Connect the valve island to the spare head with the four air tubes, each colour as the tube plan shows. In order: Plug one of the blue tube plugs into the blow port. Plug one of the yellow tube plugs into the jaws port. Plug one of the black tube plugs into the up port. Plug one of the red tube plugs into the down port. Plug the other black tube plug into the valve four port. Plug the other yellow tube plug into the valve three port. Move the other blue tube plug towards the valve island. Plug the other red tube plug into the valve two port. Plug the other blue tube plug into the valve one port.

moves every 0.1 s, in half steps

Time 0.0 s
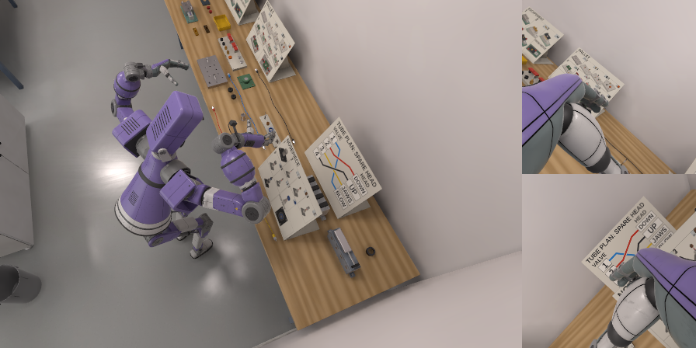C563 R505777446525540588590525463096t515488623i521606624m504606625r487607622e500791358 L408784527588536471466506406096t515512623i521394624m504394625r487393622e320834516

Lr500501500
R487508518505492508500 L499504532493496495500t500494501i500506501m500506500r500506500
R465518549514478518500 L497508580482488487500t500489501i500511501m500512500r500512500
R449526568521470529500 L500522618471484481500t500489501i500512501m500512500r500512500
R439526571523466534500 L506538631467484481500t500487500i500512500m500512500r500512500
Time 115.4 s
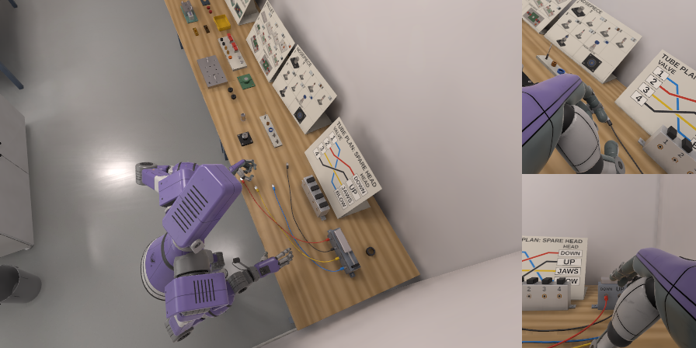C563 R524846330543563565584445498096t515488623i521606624m504606625r487607622e424848255 L499843426587544476473502404016t517475606i517431608m506457574r490460566e376816409

B500530505
B501531505
B501532505
B500532505
B500534505
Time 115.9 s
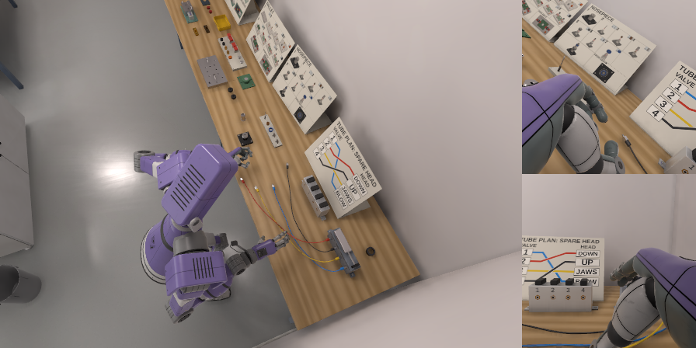C563 R520846349541563566584445500096t515488623i521606624m504606625r487607622e422848272 L493843444587544478475502403016t517475606i517431608m506457574r490460566e371816425

B500535506
B500536506
B501538506
B501538506
B500539507
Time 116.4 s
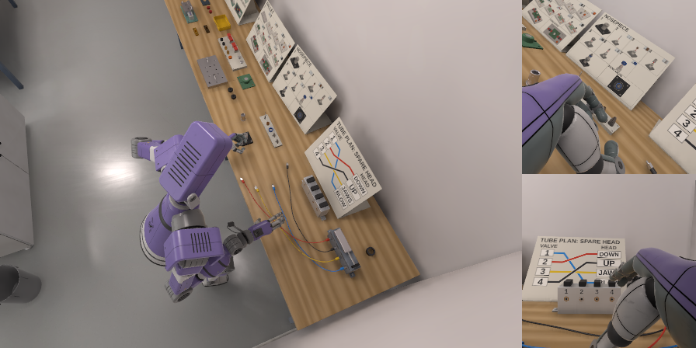C563 R516846371540563567584445502096t515488623i521606624m504606625r487607622e419848291 L486843466588544480477502403016t517475606i517431608m506457574r490460566e365816443

B500539506
B500539506
B500539506
B500541507
B501541507
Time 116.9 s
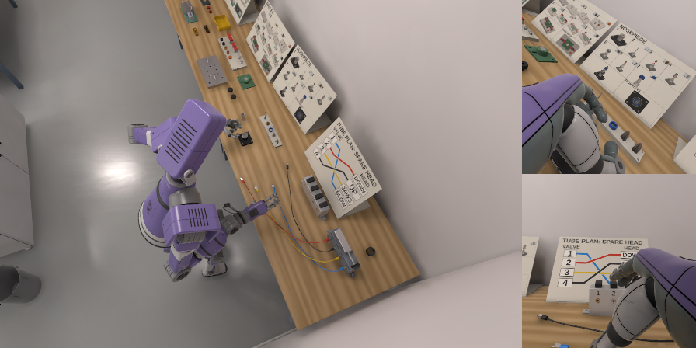C563 R510846394538563568584445504096t515488623i521606624m504606625r487607622e416848312 L478843488588544482479502402016t517475606i517431608m506457574r490460566e358816463

B501540507
B500540506
B500541506
B500541507
B500539507
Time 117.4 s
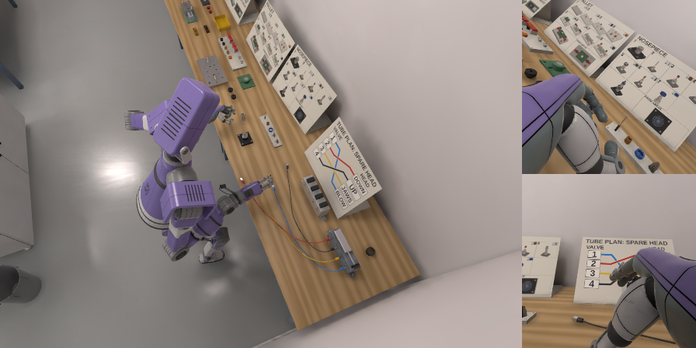C563 R504846418536563569584445506096t515488623i521606624m504606625r487607622e412848333 L470843511589544484482501402016t517475606i517431608m506457574r490460566e350816482

B501539506
B501539506
B500538506
B500538506
B500536506
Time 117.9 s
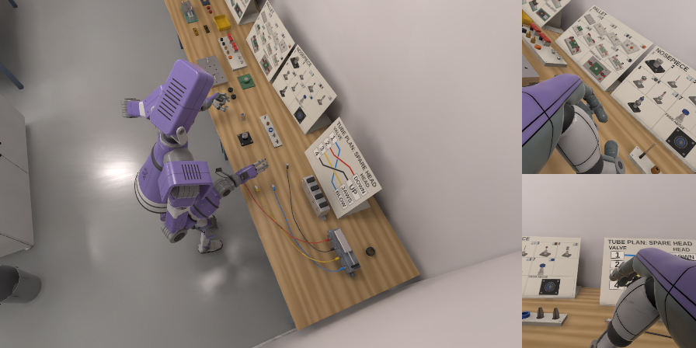C563 R497846440535563570583445508096t515488623i521606624m504606625r487607622e407848353 L461843532589544486484502401016t517475606i517431608m506457574r490460566e342816501

B500536506
B501534506
B501534506
B500533505
B500531505
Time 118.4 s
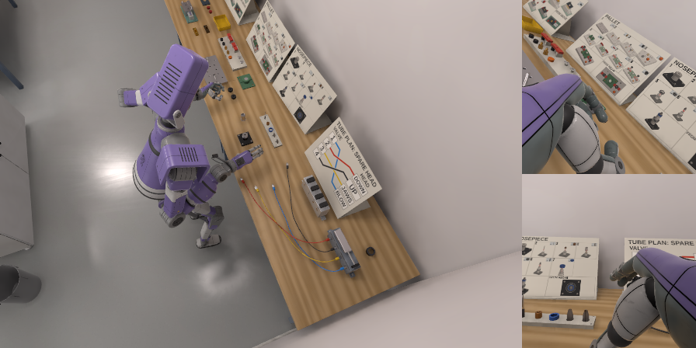C563 R491846460533563570583445510096t515488623i521606624m504606625r487607622e403848371 L453843551589544488486502401016t517475606i517431608m506457574r490460566e334816518

B500530505
B500529505
B500527504
B501525504
B501523504
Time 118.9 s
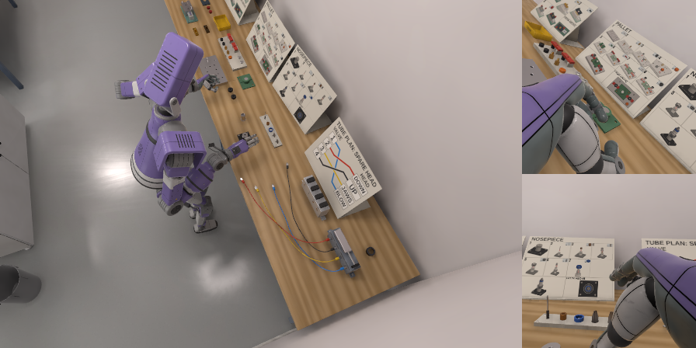C563 R486846475532563571583445511096t515488623i521606624m504606625r487607622e399848386 L446843566589544490488502401016t517475606i517431608m506457574r490460566e328816531

B500522504
B500521503
B500518503
B500516503
B500515502
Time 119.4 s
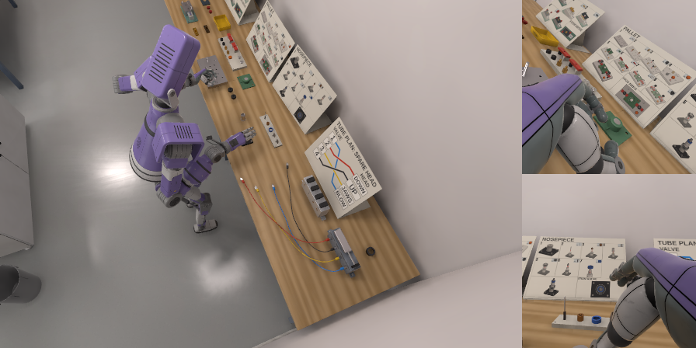C563 R482846486531563571583445512096t515488623i521606624m504606625r487607622e396848396 L441843576590544491489502401016t517475606i517431608m506457574r490460566e323816540

B500513502
B500511502
B500509501
B501507501
B501504501
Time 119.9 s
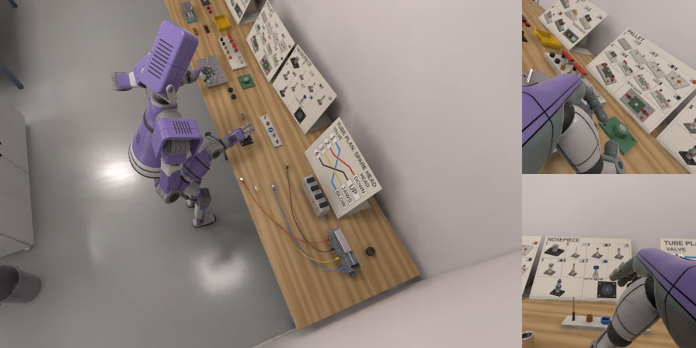C563 R480846491531563571583445512096t515488623i521606624m504606625r487607622e395848401 L439843581590544491490502401016t517475606i517431608m506457574r490460566e321816545

B500503501
hold
hold
hold
hold
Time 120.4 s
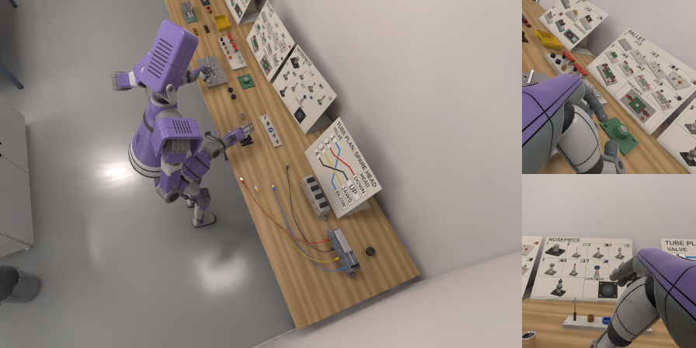C563 R480846491531563571583445512096t515488623i521606624m504606625r487607622e394848402 L439843582590544491490502401016t517475606i517431608m506457574r490460566e321816545

E496500
E480499
E453497
E421495
E390493
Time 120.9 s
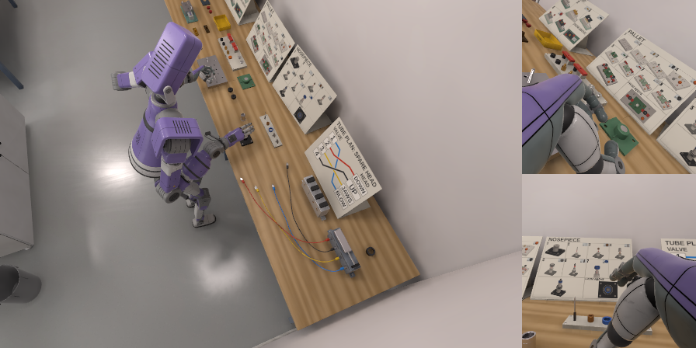C563 R480846491531563571583445513096t515488623i521606624m504606625r487607622e394848402 L439843582590544491490502401016t517475606i517431608m506457574r490460566e321816545

E366492
E350491
E343490
E344490
E355491
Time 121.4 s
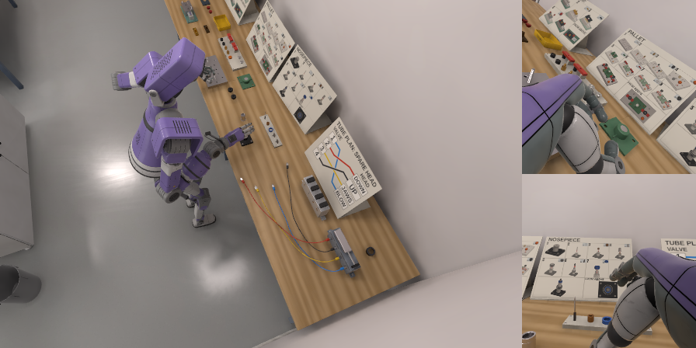C563 R480846491531563571583445513096t515488623i521606624m504606625r487607622e394848402 L439843582590544491490502401016t517475606i517431608m506457574r490460566e321816545

E375492
E402494
E435496
hold
hold
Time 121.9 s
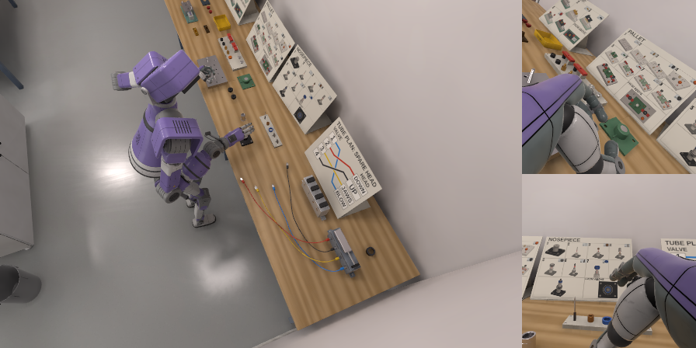C563 R480846491531563571583445512096t515488623i521606624m504606625r487607622e394848402 L439843582590544491490502401016t517475606i517431608m506457574r490460566e321816545

hold
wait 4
Rm500499500
Ri498500500m500485500r500492501
Ri496500500m500453485r500462496
Ri495500500m501444465r502437471
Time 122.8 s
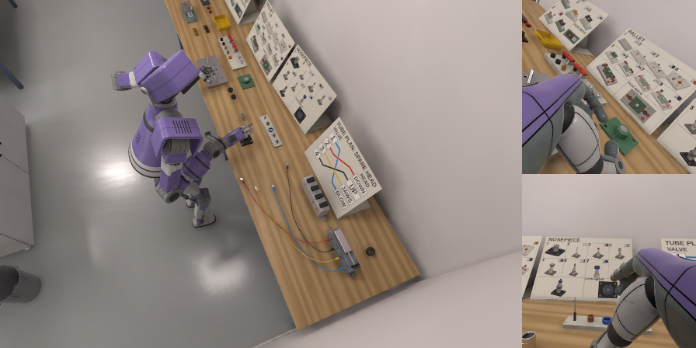C563 R480846491531563571583445513087t515488623i518606624m504574619r487583621e394848402 L439843582590544491490502401016t517475606i517431608m506457574r490460566e321816545

Ri496500500m502456453r502445450
Rm502481463r503471453
Rr501494471
Rr500500490
Rr500501495
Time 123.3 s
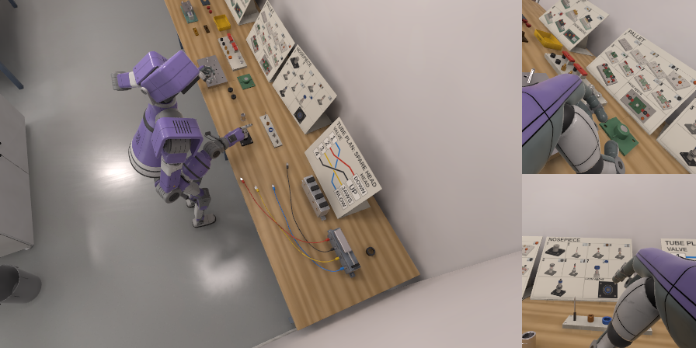C563 R480846491531563571583445512072t515488623i515605624m506544575r490540568e394848402 L439843582590544491490502401016t517475606i517431608m506457574r490460566e321816545

R517504489498502504500t500505501i500490501
R546512467494506513500t500511502i500484501
R568520447490510521500t500511501i500484497
R580524440488512525500t500511500i500487489
R587524435486514526500t500510495i501488483
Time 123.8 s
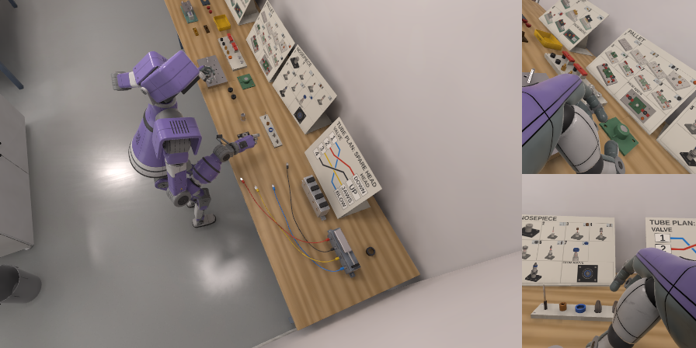C563 R495851480525573564591460509047t515501624i516583618m506543575r490541566e407849398 L439843582590544491490502401016t517475606i517431608m506457574r490460566e321816545

R588524434486514526500t500511488i501490486
R588524434486514526500t500512483i501490493
R588524434486514526500t501510486i501491498
R588524434486514526500t501511492i500495500
R587524435486512526500t501509498
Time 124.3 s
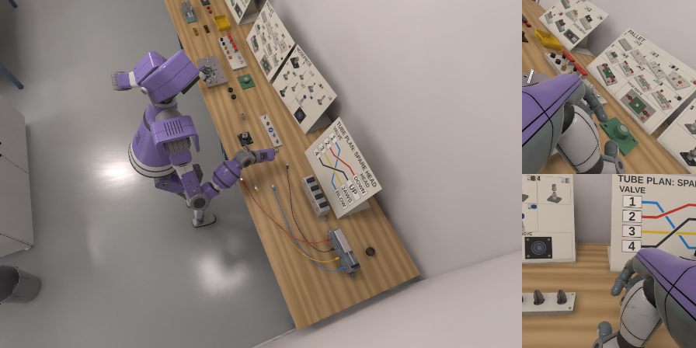C563 R519859462512585552599485501023t517519607i517570608m506543575r490541566e430846393 L439843582590544491490502401016t517475606i517431608m506457574r490460566e321816545

R583528437487512523500t500506499i501493498m500500498r500500499
R573534447489510517500t499499500i500498500m500500499r500499500
R561536455492508513500t500501499
R553536460493506512500t501502500m500500501r500500501
R536528471496504508500t501506498i501494498m500500499r500500499
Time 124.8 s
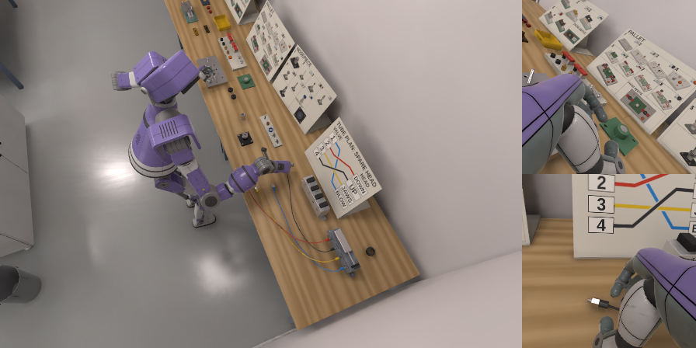C563 R536868448502590544600500494017t517524606i517568608m506543574r490540566e445841392 L439843582590544491490502401016t517475606i517431608m506457574r490460566e321816545

R516514487t500501500i500501500m500500501r500501500
Rt500501500
Rt500499501m500500501r500500501
hold
R511512505499498498500
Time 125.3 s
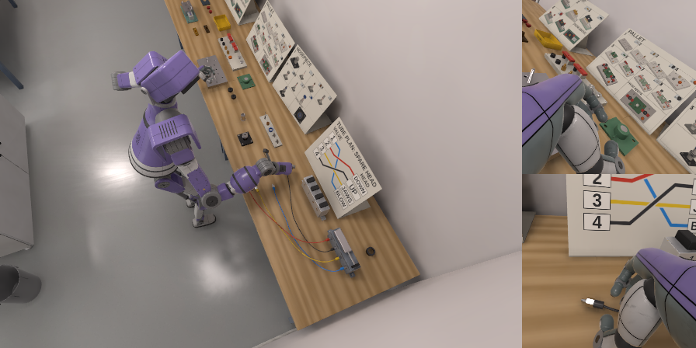C563 R537869448503590544600500494016t517525606i517569607m506543574r490540566e446841392 L439843582590544491490502401016t517475606i517431608m506457574r490460566e321816545

R528528513499494498500
R532536519500492500500
R525538519500494500500
R514536514t500505500i500495500
R506530513
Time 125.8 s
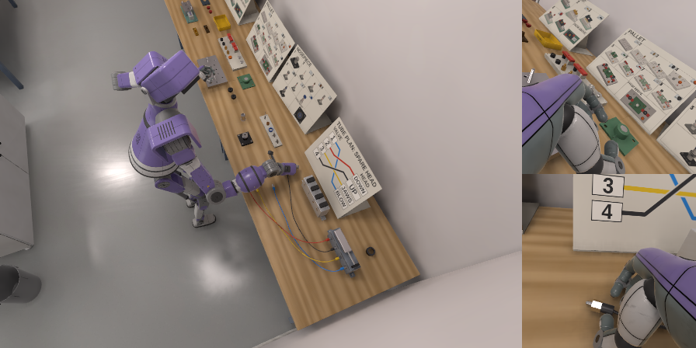C563 R543879452500590544600500499013t517527606i517567608m506543574r490540566e451841398 L439843582590544491490502401016t517475606i517431608m506457574r490460566e321816545

R501522512
R499510506i501495500
R500504500i500495500
Rt500501500
Rt500503500i500495500
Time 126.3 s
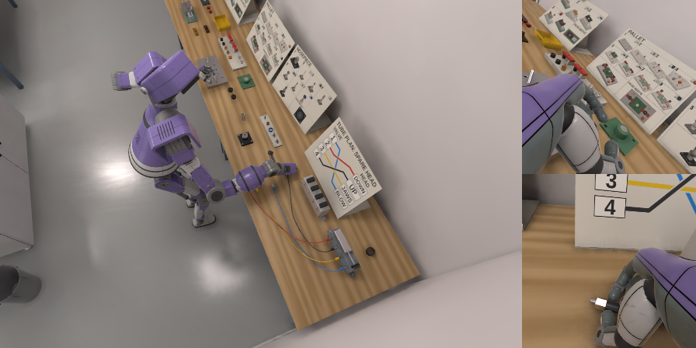C563 R544880453501590544600500499007t518530606i518560608m506543574r490540566e451842399 L439843582590544491490502401016t517475606i517431608m506457574r490460566e321816545

Rt500504500i501495500
Rt500504500
hold
Rt500502499i500497498m500500499r500500499
Rt500506497i501493496m500500497r500500497
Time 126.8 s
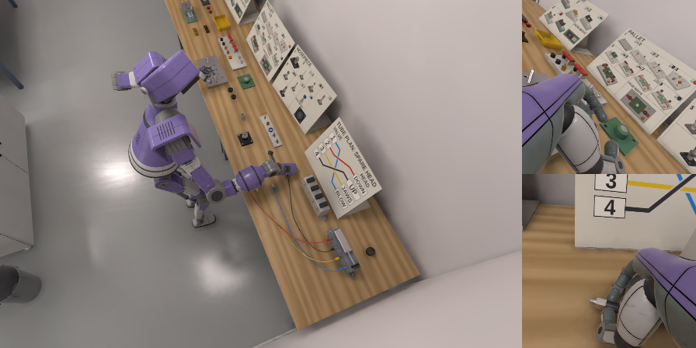C563 R544880453501590544600500499002t518533606i519557608m506543574r490540566e451842399 L439843582590544491490502401016t517475606i517431608m506457574r490460566e321816545

Rt501510495i502490494
Ri502491495m500500497r500500497
Rt501510496i502490495m500500497r500500497
R493490493m500500497
R487468480m500500497r500500497
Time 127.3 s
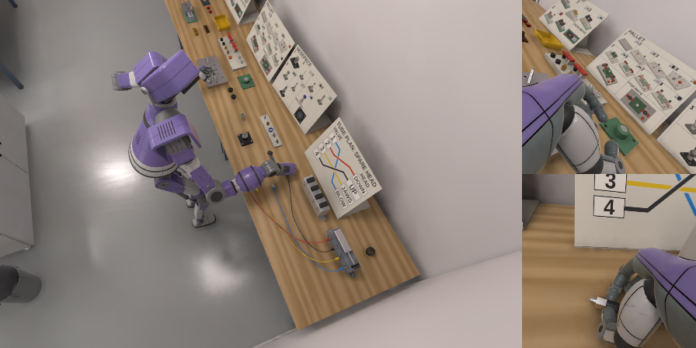C563 R543880453501590543600500499001t518534606i520556608m506543569r490540562e451842399 L439843582590544491490502401016t517475606i517431608m506457574r490460566e321816545

R482450466t501507496i500493496m500500497r500500497
R482444454500504500500t501506497i500494497m500500497
R490454437500516500500t501505498i500495498m500500497r500501497
R503470418498532501500t501506497i501494497m500500497
R515486406499544503500t501507496i501493496m500501498
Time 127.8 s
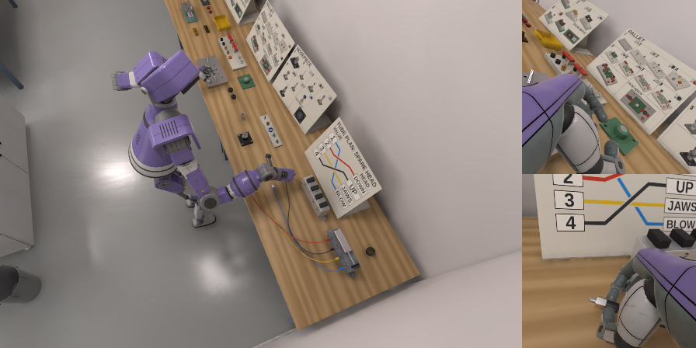C563 R541868435508590542598500482001t518534606i520556608m506543564r490541557e446839389 L439843582590544491490502401016t517475606i517431608m506457574r490460566e321816545

R523494398498550501500t501508495i501492495m500501498r500501499
R525502397498552501500t501509495i501491495m500501499e492502496
R525504397497552502500t501510494i501490494m500501499r500501499
R527504396497554502500r500501499
R528502397498554501500t501510495
